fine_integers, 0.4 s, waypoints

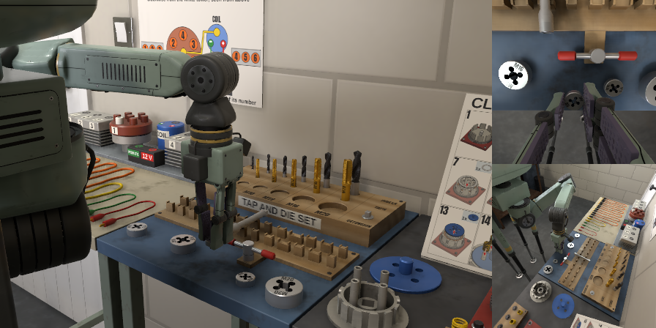R 511 -20 69, 0 0 -100, 0 -100 0, 23. Base. Camera -40 -521 416, 75 59 -30, 62 -78 1
51095,-2011,6868,31410,65,53,2308,0,0,0

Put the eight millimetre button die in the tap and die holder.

57605,2042,9332,31429,78,-3,1292,-37,22,5
